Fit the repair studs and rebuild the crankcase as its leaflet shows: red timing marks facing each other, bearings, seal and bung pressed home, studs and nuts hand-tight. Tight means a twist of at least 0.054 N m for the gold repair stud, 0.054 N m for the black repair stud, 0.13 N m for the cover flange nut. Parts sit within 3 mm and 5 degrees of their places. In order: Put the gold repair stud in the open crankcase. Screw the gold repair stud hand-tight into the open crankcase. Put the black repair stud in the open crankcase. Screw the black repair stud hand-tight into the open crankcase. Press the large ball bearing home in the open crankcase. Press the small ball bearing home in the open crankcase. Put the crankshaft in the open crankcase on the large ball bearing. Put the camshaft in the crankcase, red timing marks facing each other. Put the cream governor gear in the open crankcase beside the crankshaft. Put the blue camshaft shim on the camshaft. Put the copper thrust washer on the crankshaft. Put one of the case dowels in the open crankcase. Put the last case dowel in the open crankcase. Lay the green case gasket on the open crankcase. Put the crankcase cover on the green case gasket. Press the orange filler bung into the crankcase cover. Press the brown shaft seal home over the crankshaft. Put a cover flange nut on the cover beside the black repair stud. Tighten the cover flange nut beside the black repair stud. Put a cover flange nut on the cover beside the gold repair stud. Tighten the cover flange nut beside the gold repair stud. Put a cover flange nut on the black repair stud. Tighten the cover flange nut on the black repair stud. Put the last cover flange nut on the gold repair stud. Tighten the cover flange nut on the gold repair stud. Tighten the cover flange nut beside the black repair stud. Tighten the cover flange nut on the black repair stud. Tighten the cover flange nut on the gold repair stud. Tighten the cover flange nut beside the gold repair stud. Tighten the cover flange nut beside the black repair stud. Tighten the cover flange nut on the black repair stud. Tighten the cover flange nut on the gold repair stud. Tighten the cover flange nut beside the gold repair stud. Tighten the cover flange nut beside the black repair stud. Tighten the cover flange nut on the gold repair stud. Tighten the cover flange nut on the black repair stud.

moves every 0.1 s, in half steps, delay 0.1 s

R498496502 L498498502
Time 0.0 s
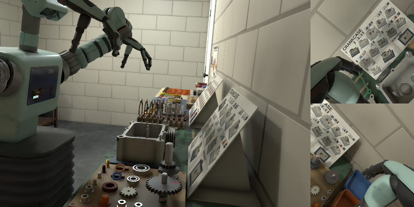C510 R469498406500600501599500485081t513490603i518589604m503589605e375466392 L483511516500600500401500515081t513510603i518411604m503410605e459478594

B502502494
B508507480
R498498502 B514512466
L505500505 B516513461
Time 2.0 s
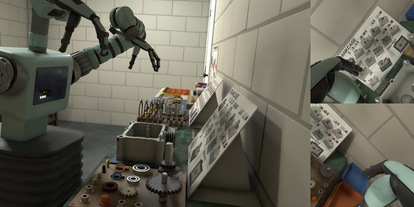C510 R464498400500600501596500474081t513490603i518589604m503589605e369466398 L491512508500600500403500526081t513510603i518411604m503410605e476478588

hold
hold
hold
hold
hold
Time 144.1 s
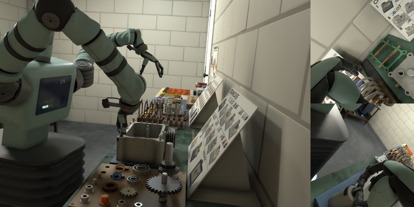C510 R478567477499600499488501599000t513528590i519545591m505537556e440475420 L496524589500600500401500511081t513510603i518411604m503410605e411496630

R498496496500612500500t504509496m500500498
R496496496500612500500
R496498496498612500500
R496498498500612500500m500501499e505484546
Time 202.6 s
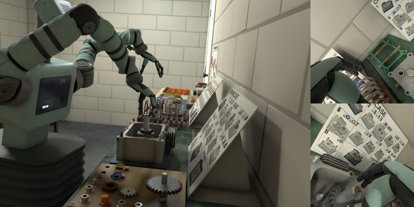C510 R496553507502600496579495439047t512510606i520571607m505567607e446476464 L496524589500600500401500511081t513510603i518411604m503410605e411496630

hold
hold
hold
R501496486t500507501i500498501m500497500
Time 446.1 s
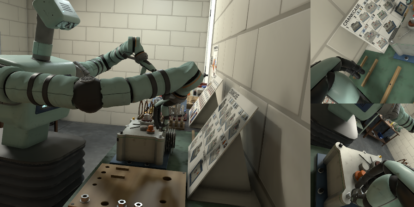C510 R510557472499600499441500581010t512528605i518550604m503551606e461526427 L495534573500600500410500544066t513500605i520421606m505422605e429516637

R494506496500502498500
R494508496
R496508496
R496506498
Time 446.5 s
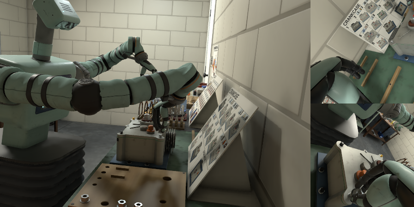C510 R509559472500600499442501581010t512528605i518549604m503551606e460527425 L495534573500600500410500544066t513500605i520421606m505422605e429516637

R498506500
R498506498
R496504498
R498494500i500499500
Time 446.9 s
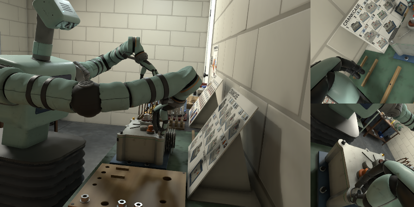C510 R509561472500600499442501581011t512527605i518550604m503551605e460529425 L495534573500600500410500544066t513500605i520421606m505422605e429516637

hold
hold
hold
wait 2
R496496500500544502500t499507498i499498499
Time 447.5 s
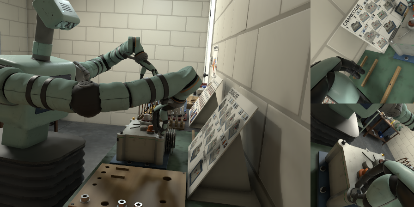C510 R509561472500600499442501581011t512527605i518550605m503551606e460528425 L495534573500600500410500544066t513500605i520421606m505422605e429516637

R494496502500590502500t499508497i499497499m501495498
R494496502500604500500t499509497
R496496502502604498500
R498496502502604498500i500498500
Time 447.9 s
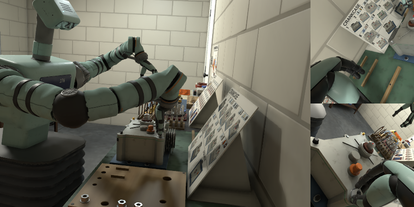C510 R509561473499600498502502600011t511526604i517550604m503551605e454532412 L495534573500600500410500544066t513500605i520421606m505422605e429516637

R498496504502606498500
R498496502502606498500
R500496502502604500500
R500498502502604500500t502510497
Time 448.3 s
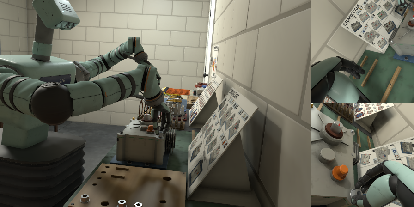C510 R509561473499600499574501568011t510526604i517549605m504551606e447528401 L495534573500600500410500544066t513500605i520421606m505422605e429516637

R500498502500604498500e520458529
R502496502498606498500
R502496502500606500500t503509498
R500496500498606500500
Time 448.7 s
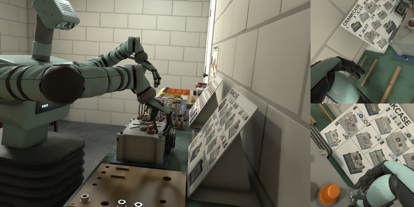C510 R510561474499600501600501494011t510527604i517549605m504552606e451517406 L495534573500600500410500544066t513500605i520421606m505422605e429516637

R500498498498606500500
R502496498496606498500
R502496498496598500500
R500496498498560500500
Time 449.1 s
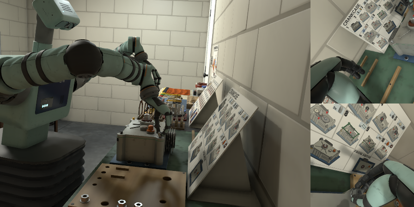C510 R511561473500600501566501425011t511528604i518549605m503552606e457503425 L495534573500600500410500544066t513500605i520421606m505422605e429516637

R498494500498522498500
R498496498
hold
Rt502506498m500495498
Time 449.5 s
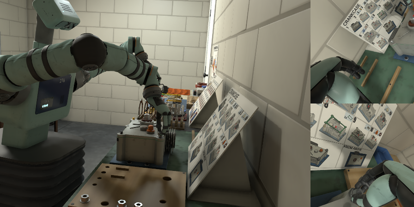C510 R511561473501600501551500414011t512528604i517549605m503552606e458499433 L495534573500600500410500544066t513500605i520421606m505422605e429515637

R498496500500498502500t500502500i500499500m500498500
R498496500500496502500t500499500i500501500m500501500
R498496500500496500500i500502500m500502500
R498498498500488498500t500498500i500502500
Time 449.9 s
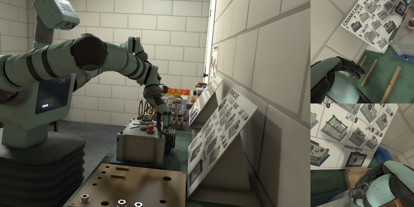C510 R511561473500600500552500415013t512527605i518550605m503553606e458499433 L495534573500600500410500544066t513500605i520421606m505422605e429516637

R496498498500456500500t500497500i500503500m500502500
R494500498500422502500t500494500i500506500m500505500
R494500496502404500500t500494500i500507500m500506499
R494500494502396500500t501495500i500506500m500504499
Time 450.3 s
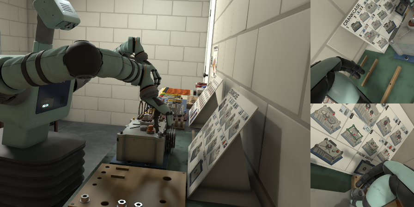C510 R510561474499600500583501444020t512523605i518555605m503557606e457504423 L495534573500600500410500544066t513500605i520421606m505422605e429516637

R494500494502396500500
R496500498502396500500
R496500498502394500500
R496498498502394500500
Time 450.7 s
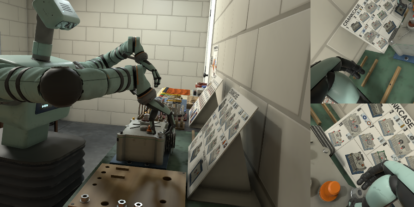C510 R510562473498600500598502520028t513519605i518559605m503560605e450519405 L495534573500600500410500544066t513500605i520421606m505422605e429516637

R498498496502396500500
R498498496502396500500
R498498496502394500500
R500498498502394502500
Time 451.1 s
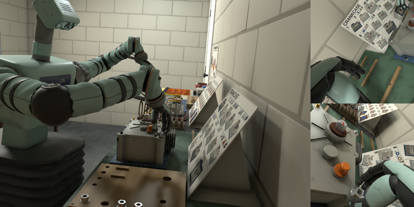C510 R509562473499600499553502585028t513519605i518559605m503560605e447528401 L495534573500600500410500544066t513500605i520421606m505422605e429516637

R498498498502394502500
R498496500502396502500
R498496500500396502500
R496496500500402500500
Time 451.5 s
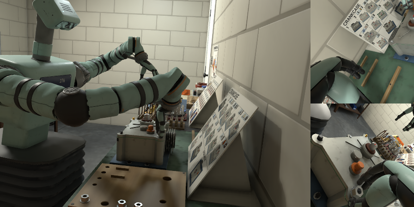C510 R510562472499600500476500597028t513519605i518559605m503560605e455531413 L495534573500600500410500544066t513500605i520421606m505422605e429516637

R496496500500440500500
R498496498498480500500
hold
hold
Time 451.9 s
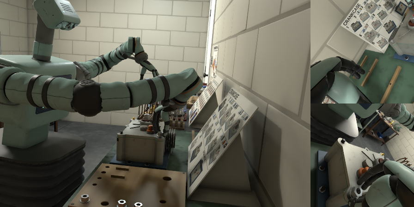C510 R510562472499600500442500581028t513519605i518559605m503560605e460528426 L495534573500600500410500544066t513500605i520421606m505422605e429516637

hold
R496498500
Rt500506500i500496500m500495500
hold
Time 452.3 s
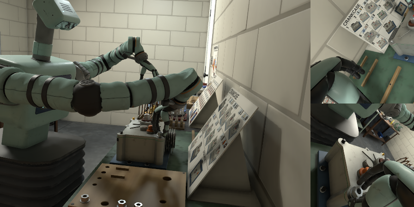C510 R510562472499600499442500582028t513519605i518559605m503560605e461528426 L495534573500600500410500544066t513500605i520421606m505422605e429516637

Rt500506500i500496500m500495500
Rt500505500i500496500m500495500
Rt500504500i500496500m500495500
Rt500505500i500496500m500495500
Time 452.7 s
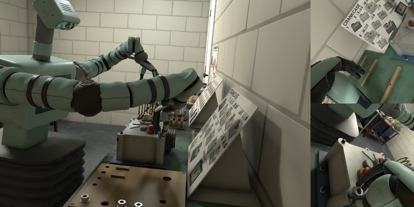C510 R510562472499600499442500582016t513525605i518554605m503553605e460528426 L495534573500600500410500544066t513500605i520421606m505422605e429516637

Rt500499500i500501500m500495500
Rt500504498i500498499m500499499
Rt501509497i500495498m500498498
Rt501511497
R496496498500524500500t500508498i500496499
R496496500500566500500t500509498m501497499
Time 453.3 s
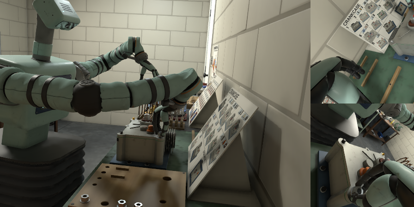C510 R510562472499600499444500583012t513527604i518552605m503551605e460528426 L495534573500600500410500544066t513500605i520421606m505422605e429516637

R496496500500594498500
R496496500500604498500t501510497i499495499
R496496500502606498500t502512496m500496498
R498496502502604498500t503513496i499494498m500495498
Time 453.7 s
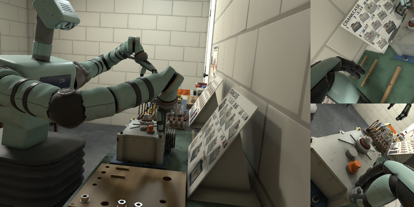C510 R510562472499600498512502599013t512527605i518552605m504552605e453532410 L495534573500600500410500544066t513500605i520421606m505422605e429516637

R498496502502604500500
R496496502502604500500e484466477
R496496502502606500500
R496496504500606500500
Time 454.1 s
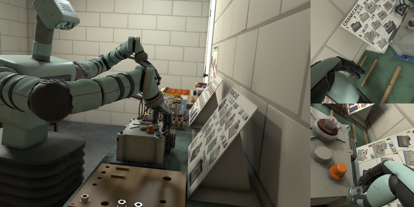C510 R510562472499600500580501560011t511527604i517552605m503551605e447526400 L495534573500600500410500544066t513500605i520421606m505422605e429516637

R496496504500606498500
R498496502500606498500
R500496502500604500500
R500496502498604500500t506511496
